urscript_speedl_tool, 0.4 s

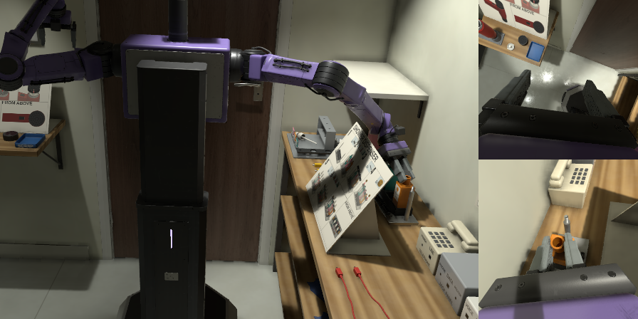R 587 689 1444, 34 62 -71, -90 0 -44, 24. L -632 379 1788, -15 90 41, 98 7 21, 94. Base. Camera 828, 2 41 91, 100 -5 0

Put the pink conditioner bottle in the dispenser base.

speedl(in_tool([0.001, 0.000, -0.009, 0.00, 0.00, 0.00]), a=5) # right
rq_move(146) # right
speedl(in_tool([0.000, 0.000, 0.000, 0.00, 0.00, 0.00]), a=5) # left
rq_move(0) # left
set_base([0.000, 0.000, 0.000])
